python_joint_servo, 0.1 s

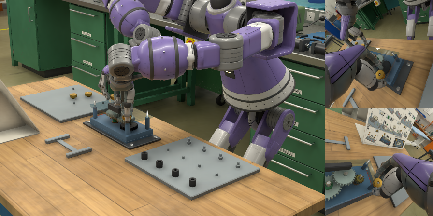R joints 140 22 -117 117 74 -92 138, 476 -86 93, 0 -1 -100, 72 -70 0, 26, tips 14 26 124, 25 67 126, 6 67 125, -10 43 56. L joints 117 25 -92 58 127 -89 -93, 551 90 92, 0 0 -100, 58 82 0, 26, tips 16 -26 124, 24 -67 125, 6 -67 125, -10 -42 57. Torso joints 404. Base. Camera 1408 1310 662, -59 -73 -34, -78 63 1
right.servo_j([2.449, 0.380, -2.049, 2.047, 1.299, -1.598, 2.406])
right.gripper.move(0.026)
right.move_thumb(0.014, 0.026, 0.124)
right.move_index(0.025, 0.067, 0.126)
right.move_middle(0.006, 0.067, 0.125)
right.move_ring(-0.010, 0.043, 0.056)
left.servo_j([2.046, 0.440, -1.604, 1.016, 2.221, -1.555, -1.629])
left.gripper.move(0.026)
left.move_thumb(0.016, -0.026, 0.124)
left.move_index(0.024, -0.067, 0.125)
left.move_middle(0.006, -0.067, 0.125)
left.move_ring(-0.010, -0.042, 0.057)
torso.move(0.404)
base.move(0.000, 0.000, 0.000)

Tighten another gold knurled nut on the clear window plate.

right.servo_j([2.495, 0.516, -2.104, 2.191, 1.090, -1.381, 2.079])
right.gripper.move(0.034)
right.move_thumb(0.015, 0.023, 0.124)
right.move_index(0.024, 0.071, 0.126)
right.move_middle(0.006, 0.071, 0.125)
right.move_ring(-0.010, 0.040, 0.063)
left.servo_j([2.076, 0.624, -1.649, 1.315, 2.183, -1.204, -1.173])
left.gripper.move(0.033)
left.move_thumb(0.015, -0.023, 0.124)
left.move_index(0.023, -0.070, 0.125)
left.move_middle(0.006, -0.071, 0.125)
left.move_ring(-0.010, -0.040, 0.063)
